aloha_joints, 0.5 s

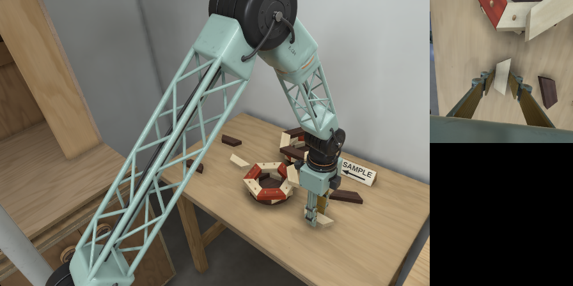R joints 10 42 112 0 25 -100, 732 -123 30, 0 0 -100, 100 -1 0, 47. Torso joints 155. Base. Camera 44 -459 927, 52 62 -60, 70 -71 -13
[0.175, 0.737, 1.962, 0.006, 0.440, -1.746, 0.27, 0.155, 0.000, 0.000, 0.000]

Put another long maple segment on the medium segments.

[0.174, 0.708, 1.961, 0.006, 0.470, -1.745, 0.16, 0.155, 0.000, 0.000, 0.000]
